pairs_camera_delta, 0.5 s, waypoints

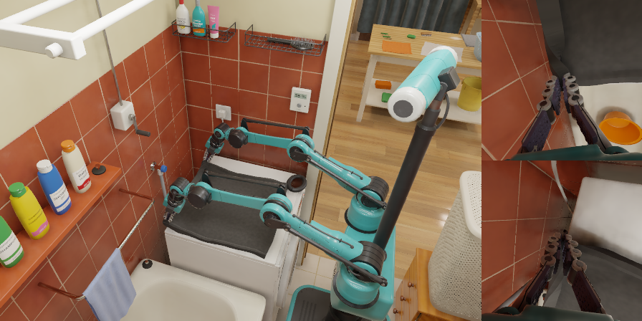R -185 -8 2010, -36 55 76, 86 50 5, 4. L -334 266 1686, -33 61 72, 88 47 0, 5. Camera 1350, 1 -76 -64

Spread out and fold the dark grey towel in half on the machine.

R: position x=-26 y=+10 z=+24 rotation rx=+3.5 ry=-3.9 rz=+4.6 grip=-4 | L: position x=-26 y=+8 z=+24 rotation rx=+3.1 ry=-4.0 rz=+4.8 grip=+2
